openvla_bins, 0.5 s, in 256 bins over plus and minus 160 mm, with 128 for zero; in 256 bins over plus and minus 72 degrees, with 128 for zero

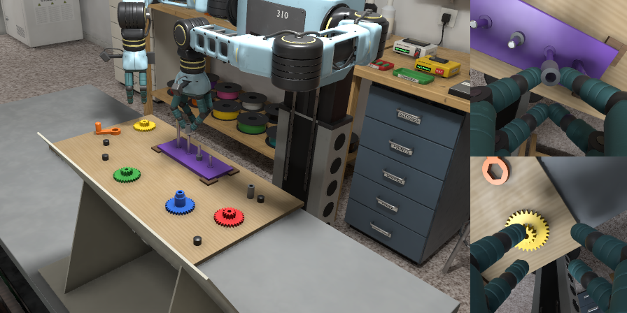R -274 -173 1332, -4 87 49, -16 -49 86, 37, tips 19 -26 131, 19 26 131, -19 26 131, -19 -27 131. L -106 -87 1181, -4 87 49, -92 -22 31, 11, tips 19 15 131, 19 -12 131, -19 -6 131, -19 6 131. Base. Camera 608, 4 -87 -49

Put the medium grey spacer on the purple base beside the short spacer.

128 128 128 128 128 128 83 128 128 128 128 128 128 128 128 128 128 128 128 128 134 132 128 128 128 0 128 128 128 128 128 128 128 128 128 128 128 128 128 128 128
